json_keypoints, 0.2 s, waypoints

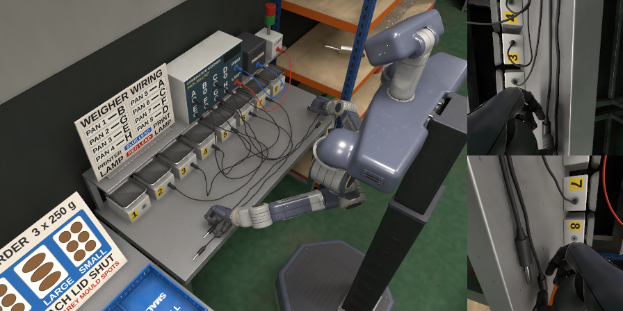R 417 -429 8, 18 -68 -71, 97 26 0, 13, tips 17 27 106, 17 66 108, 6 43 74, -10 40 66, -21 39 60. L 408 358 4, 33 62 -71, -88 48 0, 12, tips 18 -28 107, 18 -66 108, 6 -44 74, -10 -41 66, -21 -39 59. Base. Camera -145 917 1236, 42 -53 -74, -79 -62 -1
{"right": {"points": [394.7, -347.6, 92.6, 400.7, -433.6, 7.5, 432.5, -425.2, 7.6], "thumb": [16.9, 27.0, 106.0], "index": [17.4, 66.4, 107.8], "middle": [6.1, 43.3, 73.9], "ring": [-9.8, 40.1, 66.4], "little": [-20.9, 39.3, 59.6]}, "left": {"points": [368.2, 283.6, 89.2, 394.1, 365.7, 4.1, 422.7, 350.2, 4.1], "thumb": [17.8, -27.5, 106.6], "index": [17.7, -66.2, 108.2], "middle": [6.5, -43.8, 74.3], "ring": [-9.7, -40.5, 65.5], "little": [-20.9, -39.1, 59.2]}, "base": [0.0, 0.0, 0.000]}

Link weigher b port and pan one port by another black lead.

{"right": {"points": [395.1, -346.4, 90.6, 400.7, -432.3, 5.5, 431.7, -424.4, 5.5], "thumb": [17.4, 28.6, 106.1], "index": [17.4, 64.7, 107.2], "middle": [5.8, 43.2, 74.1], "ring": [-9.8, 40.0, 66.3], "little": [-21.5, 39.1, 58.9]}, "left": {"points": [387.1, 277.1, 88.5, 403.5, 361.5, 3.3, 432.5, 350.0, 3.2], "thumb": [17.7, -28.0, 106.6], "index": [17.7, -65.5, 107.2], "middle": [6.1, -43.8, 74.0], "ring": [-9.7, -40.7, 65.2], "little": [-21.4, -39.2, 59.1]}}
